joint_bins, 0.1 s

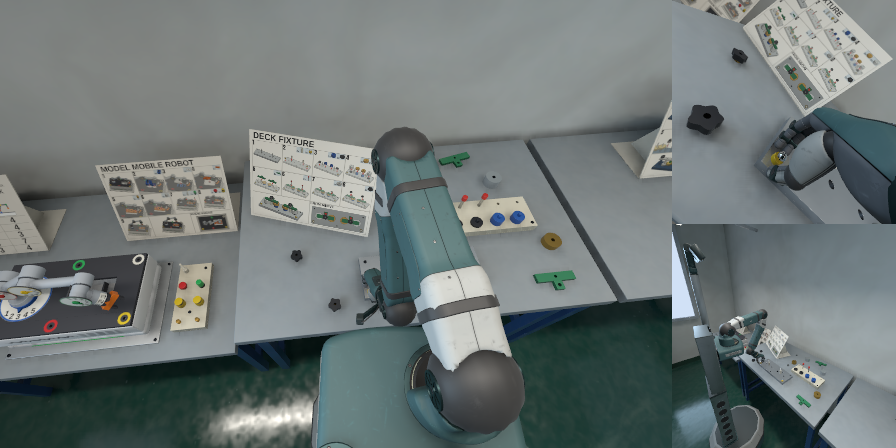R joints -13 73 140 -72 0, 345 83 36, 4 1 -100, 97 22 4, 27, tips 15 26 124, 24 68 125, 6 67 125. Torso joints 860. Base. Head 2 58. Camera 9 175 947, 53 2 -85, 3 -100 0

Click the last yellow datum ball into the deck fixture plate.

128 124 131 129 128 68 128 128 128 128 127 128 128 128 128 128 128 128 128 128 128
